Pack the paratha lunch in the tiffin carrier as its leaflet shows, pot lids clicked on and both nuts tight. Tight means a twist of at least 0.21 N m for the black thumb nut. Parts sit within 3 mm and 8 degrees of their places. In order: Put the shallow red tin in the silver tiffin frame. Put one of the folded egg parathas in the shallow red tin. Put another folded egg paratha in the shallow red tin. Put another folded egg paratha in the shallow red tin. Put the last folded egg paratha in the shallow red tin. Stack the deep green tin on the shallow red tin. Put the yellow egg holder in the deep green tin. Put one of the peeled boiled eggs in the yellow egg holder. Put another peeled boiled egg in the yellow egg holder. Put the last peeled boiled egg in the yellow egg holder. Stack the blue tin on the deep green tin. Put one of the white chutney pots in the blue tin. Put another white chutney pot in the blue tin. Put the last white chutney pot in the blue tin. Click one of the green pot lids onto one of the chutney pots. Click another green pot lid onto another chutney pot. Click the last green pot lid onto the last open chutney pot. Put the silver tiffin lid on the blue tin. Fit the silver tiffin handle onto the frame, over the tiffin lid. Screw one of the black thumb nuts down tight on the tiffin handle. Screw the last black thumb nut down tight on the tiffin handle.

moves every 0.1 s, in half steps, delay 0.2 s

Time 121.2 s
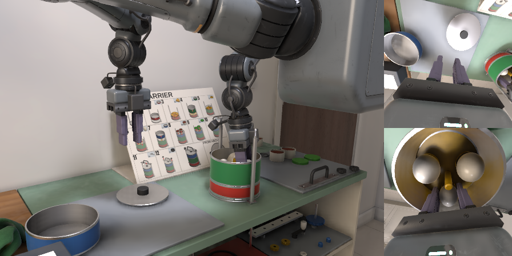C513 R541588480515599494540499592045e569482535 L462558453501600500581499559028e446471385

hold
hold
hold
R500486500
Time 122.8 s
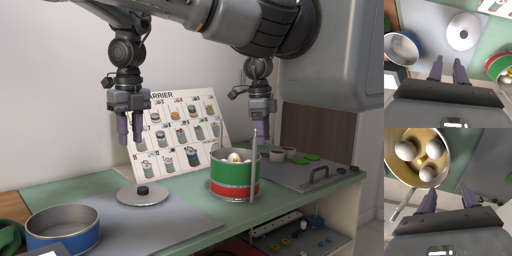C513 R557568495509599496542500591057e597467549 L462558453501600500581499559028e446471385

R527510589
R517512590500502502500
R511512591500504502504
R510512594502504502500
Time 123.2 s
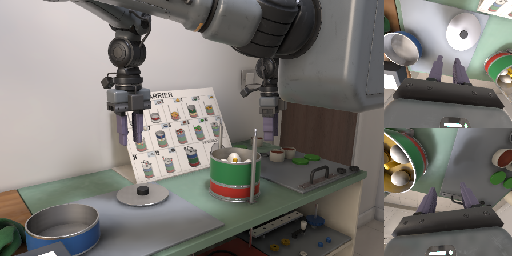C513 R565570514507600497544500590057e617468554 L462558453501600500581499559028e446470385

R510512594e545502501
R510514594502502502500e538502500
R510514594502504502505
R510512594502504502500
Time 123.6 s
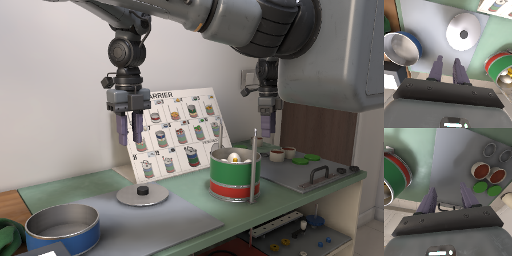C513 R568573535506600497546500589060e628469555 L462558453501600500581499559028e446471385

R507510592
R508512594502502502500
R510514596503502504500
R510514596503504504500
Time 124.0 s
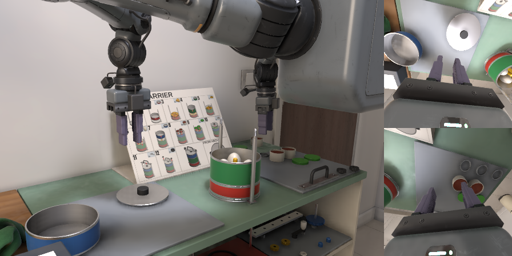C513 R570575556505600498548500588062e632472556 L462558453501600500581499559028e446471385

R508514596502504502503e497520505
R506512594e487524506
R506512592502502502504e480516503
R505512590e478522503
